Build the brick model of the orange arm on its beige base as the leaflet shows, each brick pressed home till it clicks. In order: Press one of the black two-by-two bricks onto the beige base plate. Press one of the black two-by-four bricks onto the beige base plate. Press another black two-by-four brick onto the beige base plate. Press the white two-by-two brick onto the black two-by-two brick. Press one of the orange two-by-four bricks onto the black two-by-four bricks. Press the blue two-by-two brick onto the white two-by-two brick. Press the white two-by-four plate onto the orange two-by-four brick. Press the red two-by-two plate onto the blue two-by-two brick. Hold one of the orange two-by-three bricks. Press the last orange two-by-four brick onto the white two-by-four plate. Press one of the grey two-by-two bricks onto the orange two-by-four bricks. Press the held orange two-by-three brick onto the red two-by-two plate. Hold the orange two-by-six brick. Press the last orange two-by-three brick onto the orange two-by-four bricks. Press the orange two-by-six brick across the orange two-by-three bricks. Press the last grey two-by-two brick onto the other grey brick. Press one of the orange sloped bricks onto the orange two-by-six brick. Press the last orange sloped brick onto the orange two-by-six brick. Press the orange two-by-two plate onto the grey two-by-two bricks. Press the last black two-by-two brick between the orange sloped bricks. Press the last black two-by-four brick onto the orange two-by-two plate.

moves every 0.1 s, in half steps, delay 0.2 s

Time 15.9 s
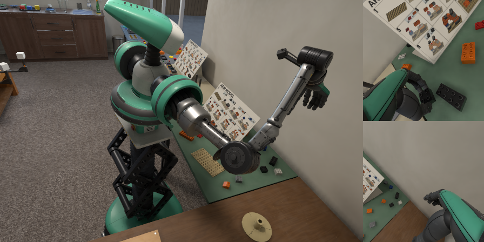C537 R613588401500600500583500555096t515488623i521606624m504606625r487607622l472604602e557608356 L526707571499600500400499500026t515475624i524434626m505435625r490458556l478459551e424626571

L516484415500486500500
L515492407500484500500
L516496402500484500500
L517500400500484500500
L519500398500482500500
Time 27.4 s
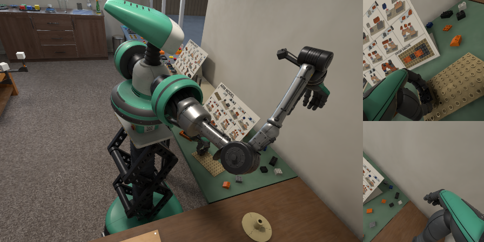C537 R613588401500600500583500555096t515488623i521606624m504606625r487607622l472604602e557608356 L554713464501600500420501440026t516475624i524435625m507435625r490457556l478458551e472674508

hold
L496504499
L497502497
L500504498
L500506500
L500508500
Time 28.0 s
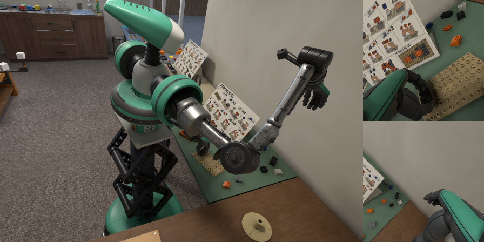C537 R613588401500600500583500555096t515488623i521606624m504606625r487607622l472604602e557608356 L554713464501600500420501440026t516476624i524435625m507435625r490457556l478458551e472674508

hold
hold
L500506500
L498504498
Lt505468489i497517494m499513495
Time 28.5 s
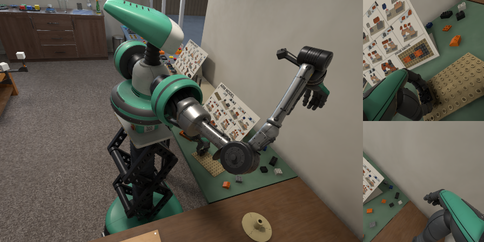C537 R613588401500600500583500555096t515488623i521606624m504606625r487607622l472604602e557608356 L554713463501600500420501440026t516476624i524435625m507435625r490457556l478458551e472674508

L498506498
L498508500
hold
L498508498
L497506497
L496504499
L496506501
hold
L498508500
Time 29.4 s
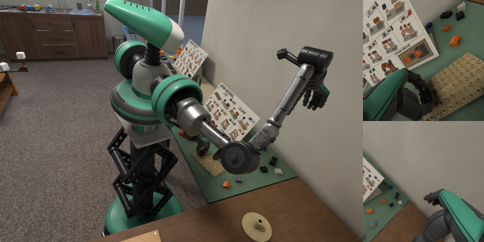C537 R613588401500600500583500555096t515488623i521606624m504606625r487607622l472604602e557608356 L554713463501600500420501440026t516475624i524435625m507435625r490457556l478458551e472674508

hold
L496508499
L496506499
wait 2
L498506500
L498508500t503468488
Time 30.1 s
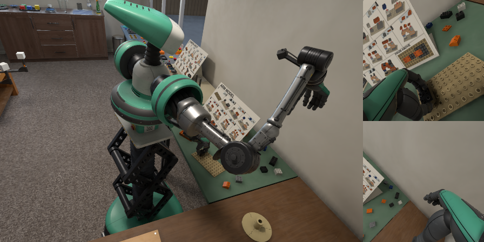C537 R613588401500600500583500555096t515488623i521606624m504606625r487607622l472604602e557608356 L554713463501600500420501440026t516475624i524435625m507435625r490457556l478458551e472674508

hold
L494506499
L496504499
L498506498
L498508500
hold
L498508500
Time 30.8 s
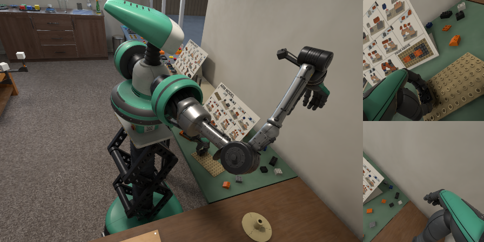C537 R613588401500600500583500555096t515488623i521606624m504606625r487607622l472604602e557608356 L554713463501600500420501440026t516475624i523435625m507435625r490457556l478458551e471674508

hold
L494506499
L494504501
L496506501
L498508500
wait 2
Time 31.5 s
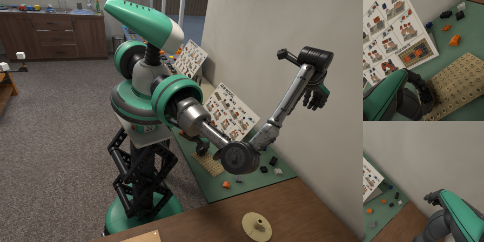C537 R613588401500600500583500555096t515488623i521606624m504606625r487607622l472604602e557608356 L553713463501600500420501440026t516475624i523435625m507435625r490457556l478458551e471674508

L496508501
L495506503
hold
L496506501
L498508500
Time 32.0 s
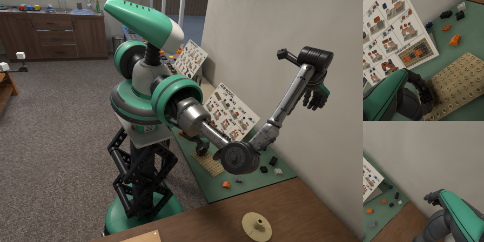C537 R613588401500600500583500555096t515488623i521606624m504606625r487607622l472604602e557608356 L553713463501600500420501440026t516475624i524435625m507435625r490457556l478458551e471674508

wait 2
L495506503
L497504503
L498506502
hold
L498508502
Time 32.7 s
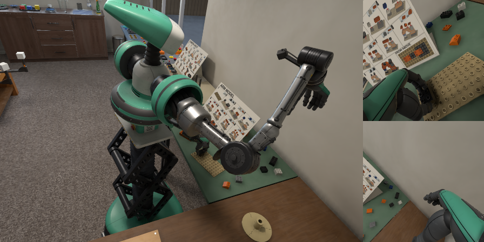C537 R613588401500600500583500555096t515488623i521606624m504606625r487607622l472604602e557608356 L553713463501600500420501440026t516475624i523435625m507435625r490457556l478458551e471674508

Lt502469489i498517494m499513495
hold
L497506505
L499504504
L498506502
hold
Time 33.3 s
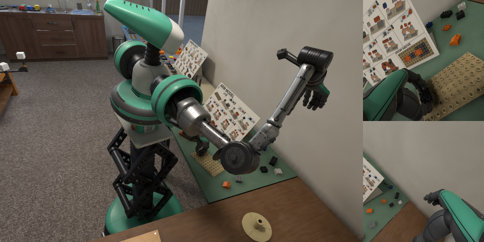C537 R613588401500600500583500555096t515488623i521606624m504606625r487607622l472604602e557608356 L553713464501600500420501440026t516475624i524435625m507435625r490457556l478458551e471674508

L500508500
hold
L498508502
L499504504
L501504504
L500506502
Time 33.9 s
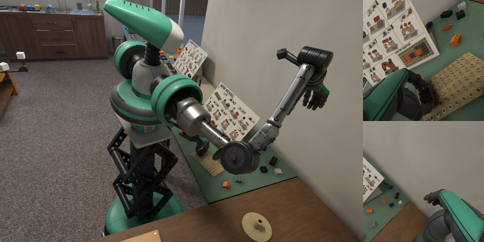C537 R613588401500600500583500555096t515488623i521606624m504606625r487607622l472604602e557608356 L553713464501600500420501440026t516475624i524435625m507435625r490457556l478458551e471674508

L500508500
hold
L498508500
L500506502
L501504504
L500504502
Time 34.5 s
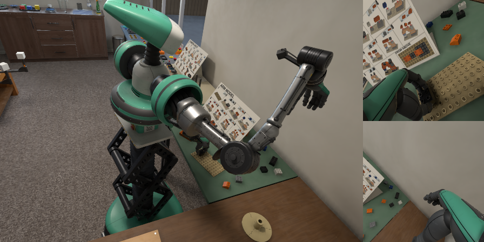C537 R613588401500600500583500555096t515488623i521606624m504606625r487607622l472604602e557608356 L553714464501600500420501440026t515475624i524435625m507435625r490457556l478458551e471674508

L500506500
L498508500
hold
L500508502
L502506502
L500504500
hold
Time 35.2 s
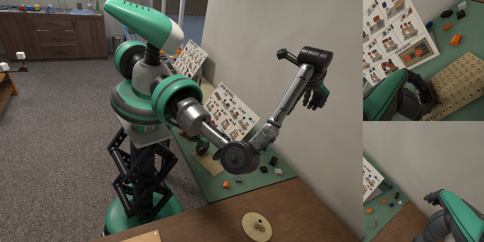C537 R612588401500600500583500555096t515488623i521606624m504606625r487607622l472604602e557608356 L553714464501600500420501440026t515475624i524435625m507435625r490457556l478458551e471674508

L498508500
L498510500498500502500
hold
L498512500498498502500
L498516500
hold
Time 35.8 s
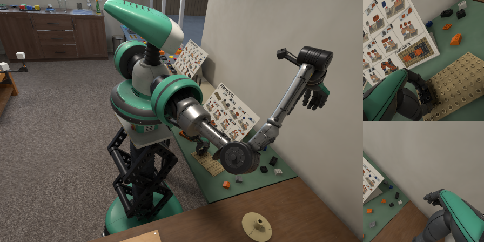C537 R612588401500600500583500555096t515488623i521606624m504606625r487607622l472604602e557608356 L553714464501600499421500439026t515475624i524435625m507435625r490457556l478458551e471674508

L498518500
L496520501500500502500
Li498514495m499514494
L496520501500500502500
hold
L502500500500500500500
hold
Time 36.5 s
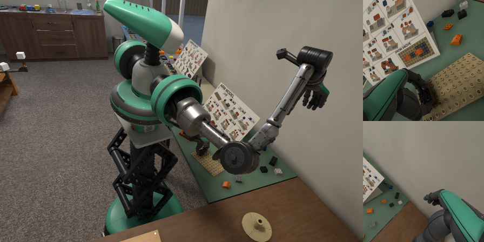C537 R612588401500600500583500555096t515488623i521606624m504606625r487607622l472604602e557608356 L554714464501600498421500438026t515476624i524435625m506435625r490457556l478458551e471674507

hold
hold
hold
Lt502477493i498511497m499510496
Lt500493499i500503499m500503499
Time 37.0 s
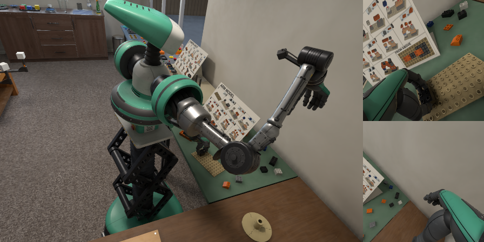C537 R613588401500600500583500555096t515488623i521606624m504606625r487607622l472604602e557608356 L554714464501600498421500438026t515476624i524435625m506434625r490457556l478458551e471674507

Lt500501500i500499500m500499500
Lt500501500i500499500m500499500
Lt500502500i500498500m500498500
Lt500502500i500498500m500498500
Lt500505500i500494500m500493500r500501502l500501501
Lt500511500i500489500m500486500r500501504l500501502
Lt501511500i500489500m500486500r500502507l501502505
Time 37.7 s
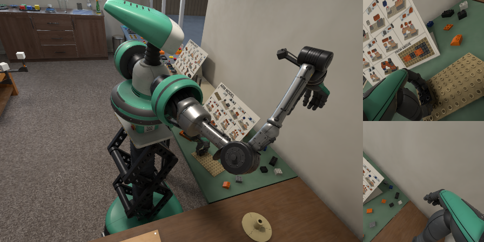C537 R613588401500600500583500555096t515488623i521606624m504606625r487607622l472604602e557608356 L554714464501600498421500438037t514481624i524429625m506429625r490458557l478458552e471674507

Lt501505500m500488500l501501503
Lt500499500i500498500m500498500r500500502l501501505
Lt500498500m500501501r500500502l501501504
Lm500502501r500500502
Lm500502501
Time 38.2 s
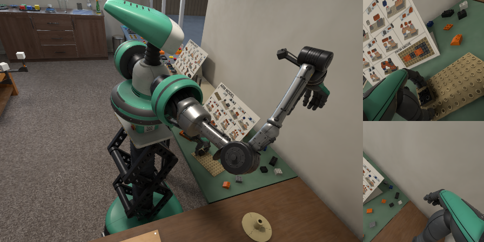C537 R613588401500600500583500555096t515488623i521606624m504606625r487607622l472604602e557608356 L554714464501600498421500438053t515487624i524421625m506418625r490459563l479460558e471674507

Lr500500502l500500501
Lm500501500
Lm500501500
L500498500t500503500i500496500m500497500
L500492502t500509500i500490500m500491500e508498507
L500482502t500514500i500485500m500486500
L499474506t500513500i500487500m500487500
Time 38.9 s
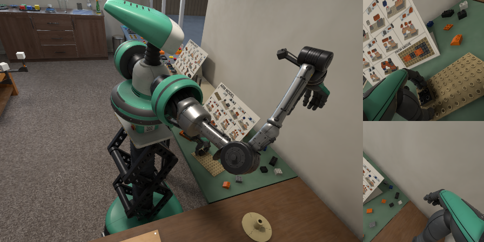C537 R613588401500600500583500555096t515488623i521606624m504606625r487607622l472604602e557608356 L554713464501600498421500438063t515492624i524414625m506414626r490459566l479461560e471674508

L499468513e507496513
L493466526500502500500t500504500
L488468541
L480476560500504502500
L475484575
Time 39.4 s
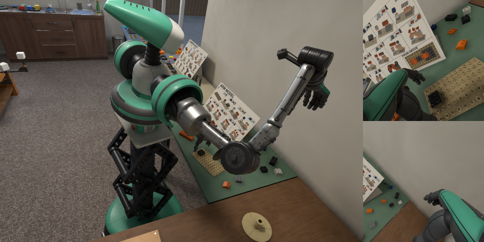C537 R613588401500600500583500555096t515488623i521606624m504606625r487607622l472604602e557608356 L553705470501600498421500439084t515503624i524404625m506404626r490459566l479461560e471674513

L471492586500504502500
L471498592502506502500e453490576
L469500595502506500500
L469498595500506500500
L467498593500506502500
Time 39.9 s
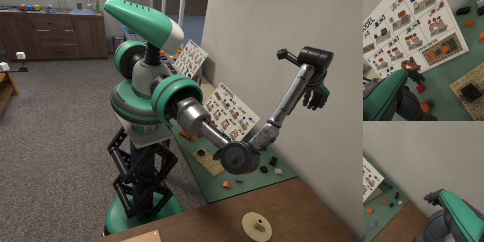C537 R613588401500600500583500555096t515488623i521606624m504606625r487607622l472604602e557608356 L544703495501600499417500444085t515503624i524403625m506404626r490459566l479461560e458672531

L465498593502506502500e440462572
L463498596502506500500
L466496599500506500500
L466496599500506502500
L466494597500504502500
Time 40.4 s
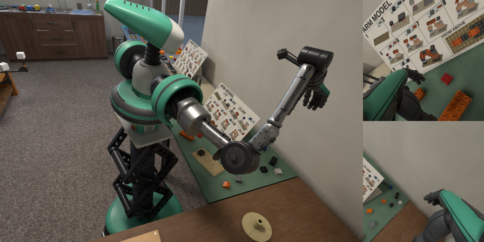C537 R613588401500600500583500555096t515488623i521606624m504606625r487607622l472604602e557608356 L536702519500600499414500448085t515503624i524403625m506404626r490459566l479461560e441661550

L465494595500504500500
L467496593500506500500e447418550
L471502586
L476510579502504500500
L478516570
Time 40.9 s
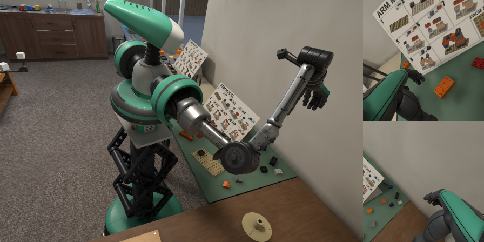C537 R613588401500600500583500555096t515488623i521606624m504606625r487607622l472604602e557608356 L527702544499600500412499452085t515503624i524403625m506404626r490459566l479461560e426641564

L480516561
L484516548
L489518535
L493516524
L495510515
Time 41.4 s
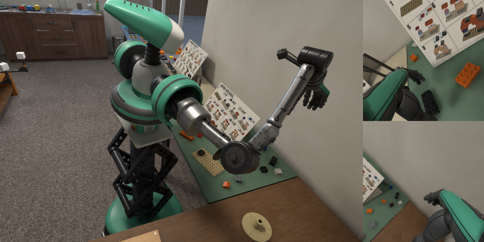C537 R613588401500600500583500555096t515488623i521606624m504606625r487607622l472604602e557608356 L522707560500600500412500453085t515503624i524403625m506404626r490459566l479461560e421632567

L498506509
hold
L500500498
hold
hold
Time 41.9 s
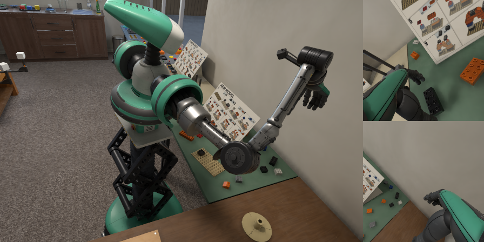C537 R613588401500600500583500555096t515488623i521606624m504606625r487607622l472604602e557608356 L522708561500600500412500453085t515503624i524403625m506404626r490459566l479461560e421632567

hold
L500502500
L498506500
L498510498
L498512498
L498512500
L498510500
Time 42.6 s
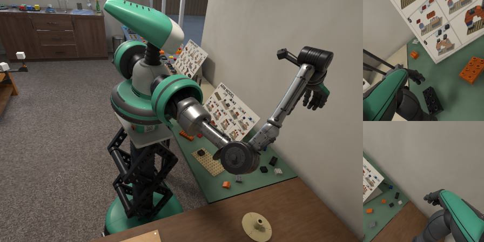C537 R613588401500600500583500555096t515488623i521606624m504606625r487607622l472604602e557608356 L522709561500600501412500453085t515503624i524403625m506404626r490459566l479461560e421632566

L500510500
L500510500
L500510500
L498510500
L498512500
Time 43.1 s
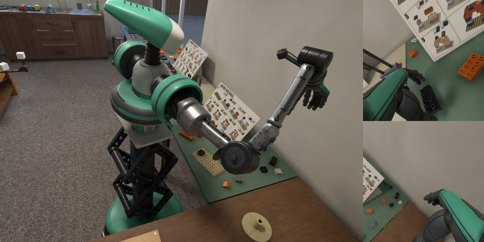C537 R613588401500600500583500555096t515488623i521606624m504606625r487607622l472604602e557608356 L521713561500600500412500453085t515503624i524403625m506404626r490459566l479461560e421634566

L498512500
hold
hold
hold
Lt500495500i500506500m500504500
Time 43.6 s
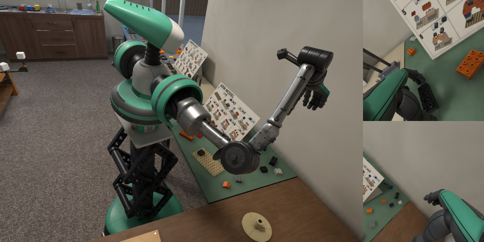C537 R613588401500600500583500555096t515488623i521606624m504606625r487607622l472604602e557608356 L521715561500600500412500453085t515503624i524403625m506404626r490459566l479461560e421635565

hold
Lt500496500i500505500m500504500
Lt500496500i500506500m500505500
Lt500496500i500506500
Lt500496500i500506500m500505500
Lt500496500i500505500m500505500
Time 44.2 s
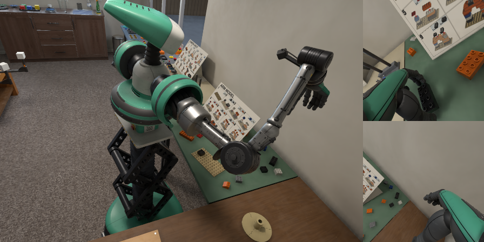C537 R613588401500600500583500555096t515488623i521606624m504606625r487607622l472604602e557608356 L521715561500600500412500453071t515497625i524412625m506410626r490459566l479461560e421635565

Lt500496500i500505500m500505500
Lt500496500i500505500m500505500
Lt500501500i499500500m500505500
Lt500499500i499500500m500501499
Lt501487500i499506500m500505499r500500499l500500499
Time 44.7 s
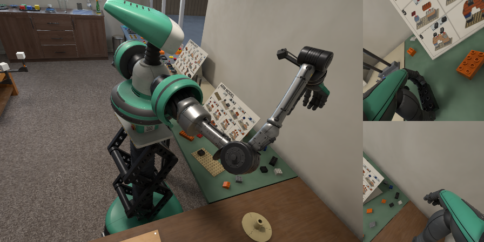C537 R613588401500600500583500555096t515488623i521606624m504606625r487607622l472604602e557608356 L521715561500600501412500453062t515494624i524418625m506418626r490459566l479461560e421635565

Lt501473498i499512499m500510498r500500497l500500497
Lt502466495i499517498m500515497l501500497
Lt502467494m500515496r500500497
L500496500i499518497m499516496r500500497l501499498
L500488500l500500498
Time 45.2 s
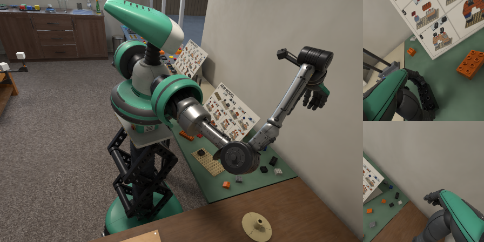C537 R613588401500600500583500555096t515488623i521606624m504606625r487607622l472604602e557608356 L521715561500600500412500453058t515491625i524418625m507418625r490460563l479461557e421635565

L500476498r500500497l500500498
L503468493498502500500l500500498
L506464482498508500500t502467494r500499497l500499498
L511464467500512500500
L516470450500518500500r500499498l500499498
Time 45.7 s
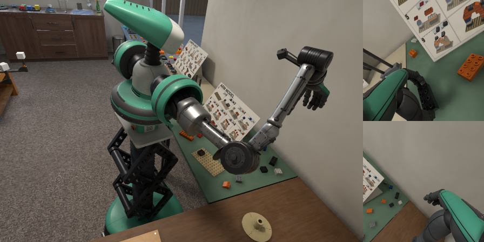C537 R613588401500600500583500555096t515488623i521606624m504606625r487607622l472604602e557608356 L522708559500600500410500456058t515491625i524419625m506418625r490459559l479460553e421632567

L520478432500524500500
L528484418500528500500
L534488411500530500500r499499499l500499499e535544492
L537492406500532500500
L537494406500534500500
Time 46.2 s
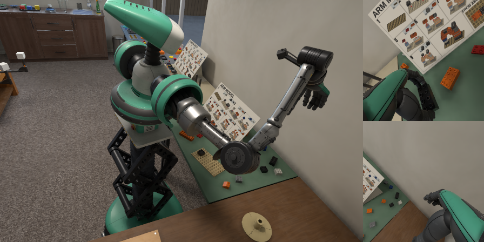C537 R613588401500600500583500555096t515488623i521606624m504606625r487607622l472604602e557608356 L528703540500600500403500477058t515491625i524419625m506418625r490458556l478459551e426639565

L538494408498534500500
L538494408498534500500
L537494406500534500500
L539490406500534500500
L539490404500534498500
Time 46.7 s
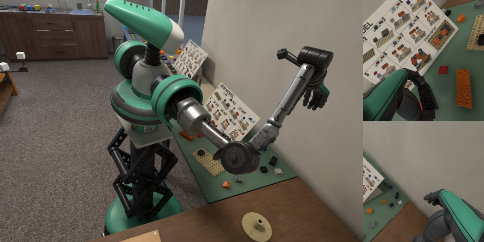C537 R613588401500600500583500555096t515488623i521606624m504606625r487607622l472604602e557608356 L537702517499600500400499505058t515491625i524419625m506418625r490458556l478458551e441652560

L537492404500534498500
L535494407500532500500
L536496410498530500500e575518470
L537498416498530500500
L540500422500528498500
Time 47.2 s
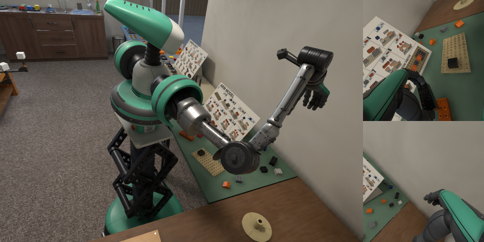C537 R613588401500600500583500555096t515488623i521606624m504606625r487607622l472604602e557608356 L548700489499600501408499539058t515491625i524419625m506418625r490458556l478458551e461661551

L539504426500526498500
L541508432498524498500
L540512436498522500500
L536514437498522500500
L534512438500522498500
